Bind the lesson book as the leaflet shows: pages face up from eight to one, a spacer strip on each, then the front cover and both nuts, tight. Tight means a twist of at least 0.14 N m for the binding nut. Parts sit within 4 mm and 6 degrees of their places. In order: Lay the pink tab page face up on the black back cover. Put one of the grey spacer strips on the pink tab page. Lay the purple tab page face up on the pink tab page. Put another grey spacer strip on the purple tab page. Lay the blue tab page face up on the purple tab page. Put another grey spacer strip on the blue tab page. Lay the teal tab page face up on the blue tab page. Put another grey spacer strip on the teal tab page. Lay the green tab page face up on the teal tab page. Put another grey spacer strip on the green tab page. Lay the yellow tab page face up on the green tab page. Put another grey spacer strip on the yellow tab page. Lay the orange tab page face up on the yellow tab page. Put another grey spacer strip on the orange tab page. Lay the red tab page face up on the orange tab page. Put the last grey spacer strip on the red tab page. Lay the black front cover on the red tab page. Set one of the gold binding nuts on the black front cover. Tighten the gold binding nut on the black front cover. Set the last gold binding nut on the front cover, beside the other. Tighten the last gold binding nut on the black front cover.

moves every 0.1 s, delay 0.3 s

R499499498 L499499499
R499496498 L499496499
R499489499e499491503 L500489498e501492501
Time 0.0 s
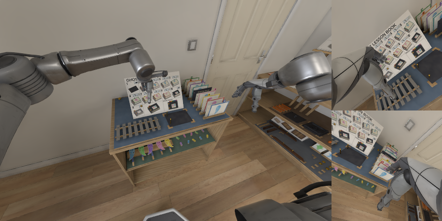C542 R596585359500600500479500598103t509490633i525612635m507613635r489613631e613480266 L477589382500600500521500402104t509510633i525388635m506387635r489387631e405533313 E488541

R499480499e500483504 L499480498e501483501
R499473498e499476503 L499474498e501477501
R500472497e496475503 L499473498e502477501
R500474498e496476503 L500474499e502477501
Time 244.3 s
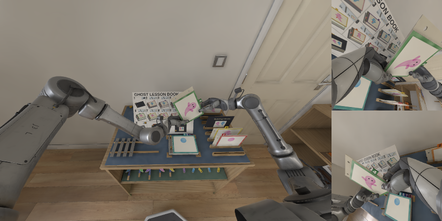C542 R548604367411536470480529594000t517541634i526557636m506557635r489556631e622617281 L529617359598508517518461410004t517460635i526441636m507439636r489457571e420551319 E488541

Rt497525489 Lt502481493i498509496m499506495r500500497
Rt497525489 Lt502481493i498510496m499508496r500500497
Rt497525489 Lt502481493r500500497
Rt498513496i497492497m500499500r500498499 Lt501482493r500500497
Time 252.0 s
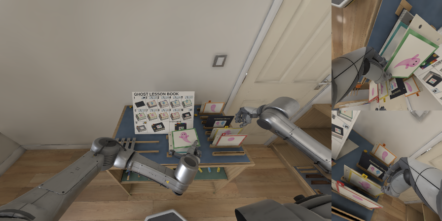C542 R609623360500600500498500600017t516534634i525567635m506568635r489568632e644596256 L544643339546500589487401507000t517458634i526443636m507442635r489453560e437607304 E488541

Lt499482493
L499499499500501500500t499482493
Lt499482493
L499500499500501499500t499483493
Lt499483493
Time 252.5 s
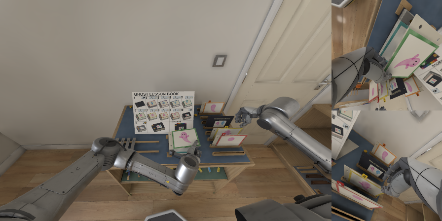C542 R609623360500600500498500600017t516534634i525567635m506568635r489568632e644596256 L544644339546500589487401507000t517458634i526442636m507442635r489453560e437607304 E488541

L499501498t499483493
L500501499500500500500t499483494
L500501499t499483494
Lt499483494
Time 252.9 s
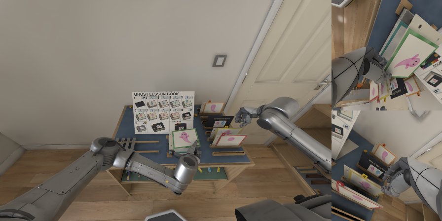C542 R609623360500600500498500600017t516534634i525567635m506568635r489568632e644596256 L544644339547500588486401507000t517458634i526442636m507442635r489453560e436607304 E488541

Lt499482494
Lt499482493
Lt499482493
Lt499483493
L498500499t499483494
L498501499t499483494
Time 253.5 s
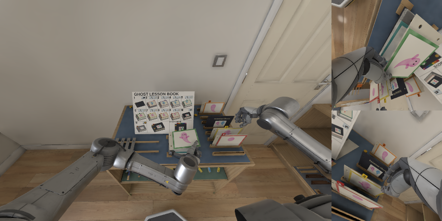C542 R609623360500600500498500600017t516534634i525567635m506568635r489568632e644596256 L544644339547500588486401508000t517458634i526442636m507442635r489453560e436608304 E488541

L499502498t499483494
L499503498t499482493
L499504499t499482493
L499503499500500499500t499482493
L499502499500500498500t499483493
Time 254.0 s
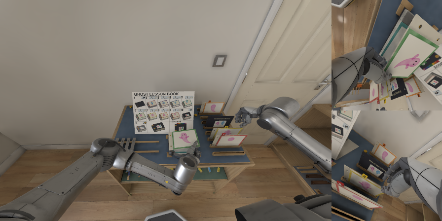C542 R609623360500600500498500600017t516534634i525567635m506568635r489568632e644596256 L544645339547500588486401508000t517458634i526443636m507442635r489453560e436608304 E488541

L498502499501500498500t499483493
L498502499501500498500t499483494
L498502499500500498500t499483494
L498502499t499483494
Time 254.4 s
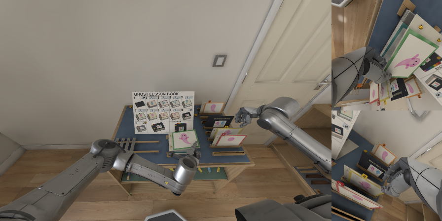C542 R609624360500600500498500600017t516534634i525567635m506568635r489568632e643596256 L544647339547500588485401508000t517458634i526442636m507442635r489453560e436609303 E488541

L498502499500500499500t499482493
L498502499500500498500t499482494i497511496
Lt499482494
L498500499t499482493
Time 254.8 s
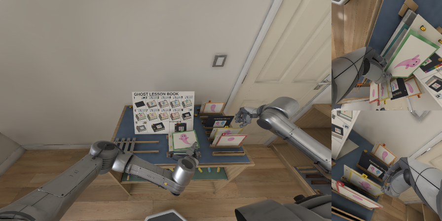C542 R609624360500600500498500600017t516534634i525567635m506568635r489568632e643596256 L543648339547498588483402507000t517459634i526443636m507442635r489453560e435610302 E488541

Lt499482493
Lt499482493
Lt499482493
Lt499482493
L499499499t499482493
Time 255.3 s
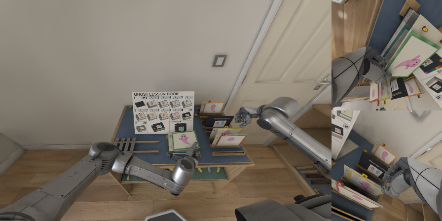C542 R609624360500600500498500600017t516534634i525567635m506568635r489568632e643596256 L544649339547498588481402508000t517459634i526443636m507442635r489453560e434611301 E488541

Lt499482493
L500499499t499482493
Lt499482493
Lt499482493
Lt499482493
Lt499482493
Lt499482493
Lt499491497i499506498m499503499
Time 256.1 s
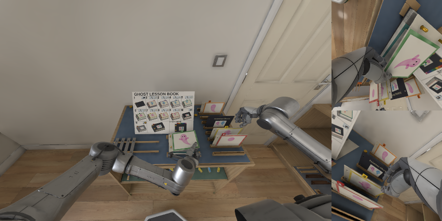C542 R609623360500600500498500600017t516534634i525567635m506568635r489568632e644596256 L544649339547498588481402508000t517458634i526443636m507442635r489453560e435611301 E488541

Lt500501500i500501500m500501500
Li500499500m500499500
hold
Lt500500499i499499500m500499500
Lt500501500i499499500m500499500
Lt499504500i500495500m500496500
Li500494500
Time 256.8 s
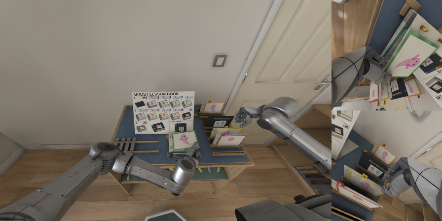C542 R609623360500600500498500600017t516534634i525567635m506568635r489568632e644596256 L544649339547498588481402508003t517461635i526441636m507441636r489453560e435611301 E488541

Lt500502500i500497499
Lt500499500
Li500501500m500500499
hold
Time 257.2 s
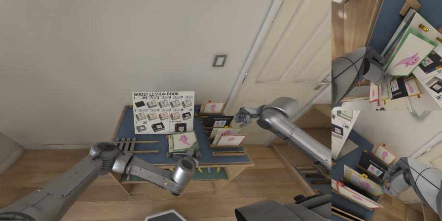C542 R609624360500600500498500600017t516534634i525567635m506568635r489568632e644596256 L544649339547498588481402508011t516464634i526436636m507437636r489453560e435611301 E488541

hold
hold
L503499497
L507499494
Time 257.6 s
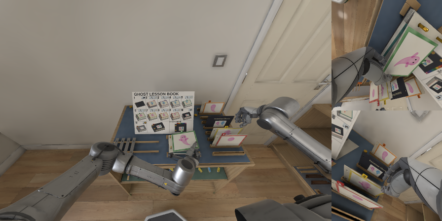C542 R609623360500600500498500600017t516534634i525567635m506568635r489568632e644596256 L544649339547498588481402508011t516463634i526436636m507436635r489453560e435611301 E488541

L512499491
L515499489
L516498487
L515497486
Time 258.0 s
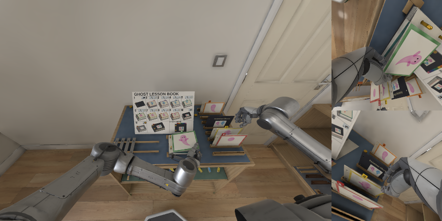C542 R609623360500600500498500600017t516534634i525567635m506568635r489568632e644596256 L545649338547498588481402508010t516463634i526436636m507436635r489453560e436612301 E488541

L511497487
L508497490
Li500499500r500501502
L501499498r500502506
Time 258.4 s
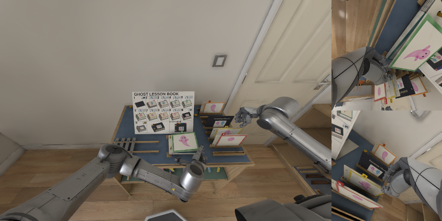C542 R609624360500600500498500600017t516534634i525567635m506568635r489568632e643596256 L552648333547498588481402508010t516463634i526436636m507436635r489453560e443613300 E488541

Li500499499r500503507
Li500500499r500502507
L499498498t500501500i500499500m500499501r500501505
L498493498i500499500
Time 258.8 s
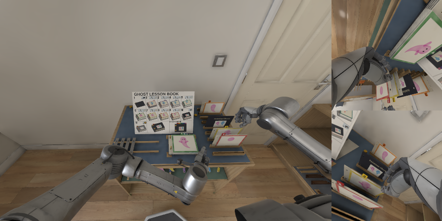C542 R609623360500600500498500600017t516534634i525567635m506568635r489568632e643596256 L554648332547498588481402508011t516463634i526436636m507436635r489455564e445614299 E488541

L496486498t500502500i500499500m500498500
L494477497i500499500r500500501
L491472497499498500500
L485474498495495499500t500502500i500498500m500498500
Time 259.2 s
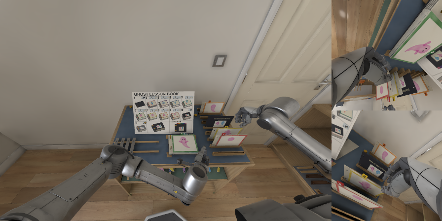C542 R609623360500600500498500600017t516534634i525567635m506568635r489568632e643596256 L554646331547498588481402508012t516464634i525435635m507435636r489456571e445614300 E488541

L479480499491492499500
L475487501489489499500t500502500i500498500m500498500
L474492502487488499500
L475495503487488498500t500502500i500498500m500498500
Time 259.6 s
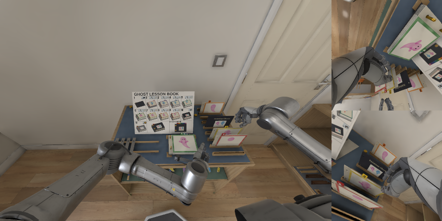C542 R609624360500600500498500600017t516534634i525567635m506568635r489568632e643596256 L549637331544502590480403512016t516466634i525433635m507433635r489457571e442610302 E488541

L475496503487488498500
L475497503487487498500t500502500i500498500m500498500
L475496502487487497500
L474496503487487497500t500502500i500498500m500498500
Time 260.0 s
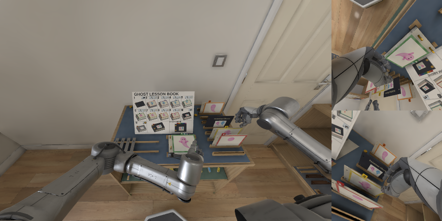C542 R609623360500600500498500600017t516534634i525567635m506568635r489568632e644596256 L538635332530518594475406525020t516468634i526431635m507431635r489457571e438611302 E488541

L475496503487488497500
L475496504488488497500t500503500i500498500m500497500
L475497504488487497500i500498500m500498500
L475498503488487496500t500501500e489499499
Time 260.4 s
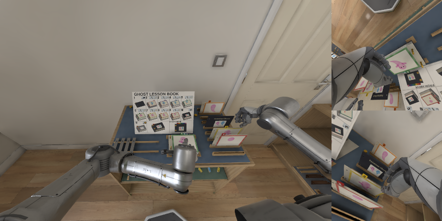C542 R609623360500600500498500600017t516534634i525567635m506568635r489568632e644596256 L527634333514535593466414538025t515470634i526429635m507429635r489456571e433613300 E488541

L475497504488487496500e484491505
L474497505488487496500e481485508
L474498504488487496500e479485507
L474498504488488496500
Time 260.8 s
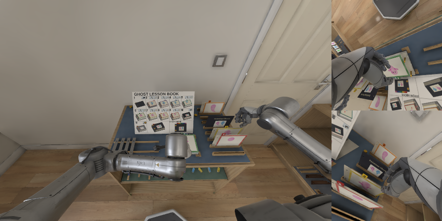C542 R609623360500600500498500600017t516534634i525567635m506568635r489568632e644596256 L517634335501550587455423545029t515472634i526427635m507427635r489456571e428614298 E488541

L474498505489488495500
L474498504489487495500
L473499504489487495500
L473499504489487495500
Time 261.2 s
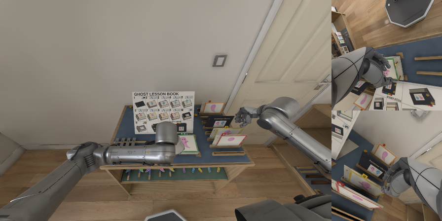C542 R609623360500600500498500600017t516534634i525567635m506568635r489568632e644596256 L506634337490564576442434548029t515472634i526427635m507427635r489456571e420609300 E488541

L472500505489487494500
L472500505489487494500
L471500506490487494500
L472501505490487494500
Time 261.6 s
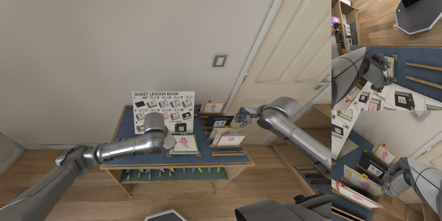C542 R609623360500600500498500600017t516534634i525567635m506568635r489568632e644596256 L495635338483576562429447546029t515472634i526427635m507427635r489456571e412611297 E488541

L471502505490487494500
L471502505490488493500
L471501505490488493500
L470502505490487493500
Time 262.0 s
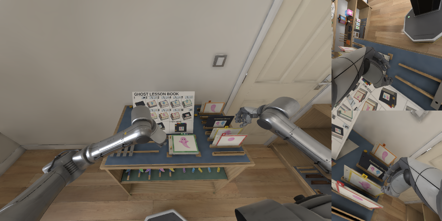C542 R610623360500600500498500600017t516534634i525567635m506568635r489568632e644596256 L483636339480586546417460539029t515472634i526427635m507427635r489456571e405612292 E488541

L470502505490487493500e486505486
L469503505490487493500
L469503505491488493500
L469503505491488492500
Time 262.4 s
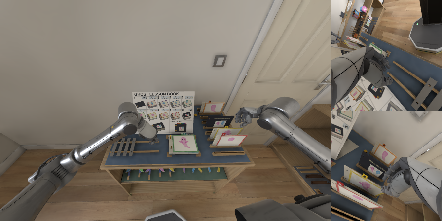C542 R610623360500600500498500600017t516534634i525567635m506568635r489568632e644596256 L473637341482593532409472529029t515472634i526427635m507427635r489456571e397613286 E488541

L469503505491488492500
L471504505492489493500
L473505504493490493500
L476509503493491494500
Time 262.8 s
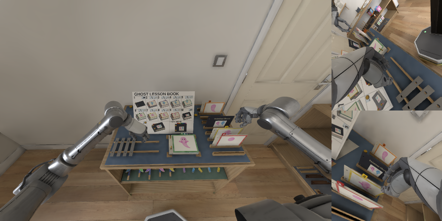C542 R610623360500600500498500600017t516534634i525567635m506568635r489568632e644596256 L459639343490598514402488514029t515472634i526427635m507427635r489456571e391615280 E488541

L479512503494492494500
L486518502496495496500
L492521501498497498500
L497520499
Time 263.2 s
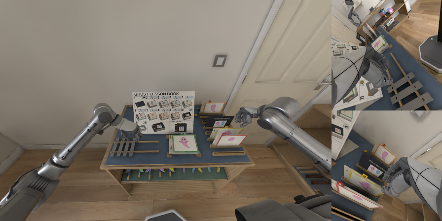C542 R610623360500600500498500600017t516534634i525567635m506568635r489568632e644596256 L450642344498600503400498500029t515472634i526427635m507427635r489456571e386615274 E488541

L499517499
L500513499
L500508499
L499504498
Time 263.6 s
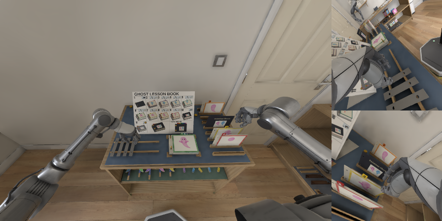C542 R610623360500600500498500600017t516534634i525567635m506568635r489568632e644596256 L447649345501600499400501497029t515472634i526427635m507427635r489456571e386618271 E488541

hold
hold
L500499499
hold
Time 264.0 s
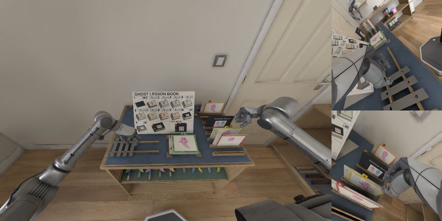C542 R610623360500600500498500600017t516534634i525567635m506568635r489568632e644596256 L447654344501600500400501497029t515472634i526427635m507427635r489456571e387619270 E488541

hold
L499503500e504503500
L499506500
L499509500
L499509500
L499509499500501500500
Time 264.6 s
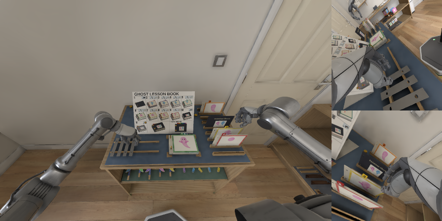C542 R610623360500600500498500600017t516534634i525567635m506568635r489568632e644596256 L447655345501600500400501497029t515472634i526427635m507427635r489456571e387620270 E488541

L499508499
L499507500
L500506500
L501505499
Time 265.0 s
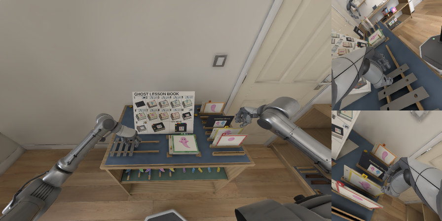C542 R610623360500600500498500600017t516534634i525567635m506568635r489568632e644596256 L447658345501600499400501497029t515472634i526427635m507427635r489456571e388621269 E488541

L502504499
L502502499
L501501499
hold
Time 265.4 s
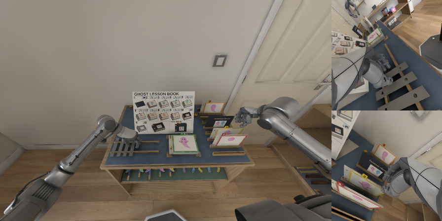C542 R610623360500600500498500600017t516534634i525567635m506568635r489568632e644596256 L447661345501600499400501497029t515472634i526427635m507427635r489456571e389622269 E488541

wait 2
Lt501496500i500504500m500503500
Lt501494500i500505500m500505500
Li500505500m500505500
Lt501495500i500505500m500505500
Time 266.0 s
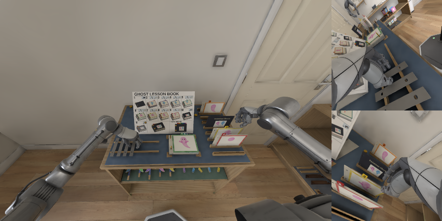C542 R610623360500600500498500600017t516534634i525567635m506568635r489568632e644596256 L448662345501600499400501497029t515472634i526427635m507427635r489456571e390622269 E488541

Lt500501500i500506500m500505500
Lt500497499i500501499m500501499
Lt501491497i499502498m499502498r500500498
Lt501487497r500500497
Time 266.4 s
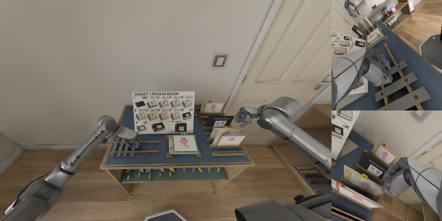C542 R610623360500600500498500600017t516534634i525567635m506568635r489568632e644596256 L448662345501600499400501497019t516467635i526432636m507432636r489456571e390622269 E488541

Lt501490497i499504499m500503499r500500497
Lt500492498m500504499r500500497
Lt500493498r500500497
Lt500493498r500500497
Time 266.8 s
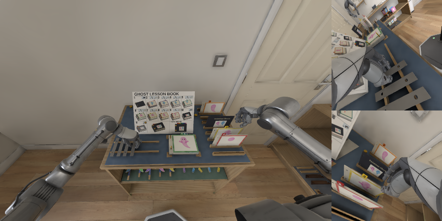C542 R610623360500600500498500600017t516534634i525567635m506568635r489568632e644596256 L448662345501600499400501497017t516466634i525432635m506432635r489456569e390622269 E488541

Lt500492498r500499497
L500497499t500492498r500499497
L500494499t500492498r500499497
L500490499t500492498r500499497
